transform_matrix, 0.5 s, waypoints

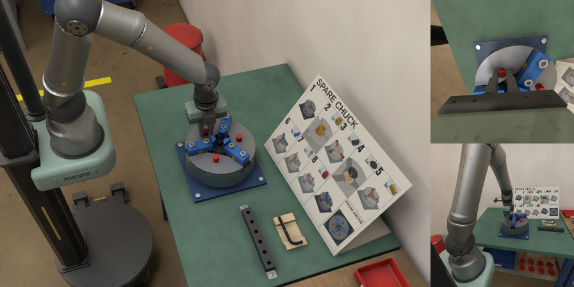R 415 -133 118, 0 0 -100, 100 -1 0, 17. Base. Camera 156 -968 1140, 21 59 -78, 95 -31 1
matrix: 0.008 1.000 0.000 0.415 1.000 -0.008 0.001 -0.133 0.001 0.000 -1.000 0.118; gripper: 0.017
base: 0.000 0.000 0.000

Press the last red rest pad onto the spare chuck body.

matrix: 0.009 1.000 0.000 0.415 1.000 -0.009 0.000 -0.133 0.000 0.000 -1.000 0.118; gripper: 0.028
